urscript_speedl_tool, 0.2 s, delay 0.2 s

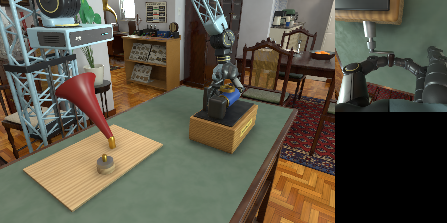R 283 394 995, 16 98 -14, -80 21 56, 11, tips 0 -19 157, 30 101 174, 0 15 159, -30 108 170. Base. Camera 446, 0 41 91, 100 1 0

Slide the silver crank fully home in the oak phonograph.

speedl(in_tool([0.025, 0.003, -0.002, 0.00, 0.00, 0.00]), a=5)
rq_move(255)
set_thumb([0.000, 0.000, 0.000])
set_index([0.000, 0.000, 0.000])
set_middle([0.000, 0.000, 0.000])
set_ring([0.000, 0.000, 0.000])
set_base([0.000, 0.000, 0.00])
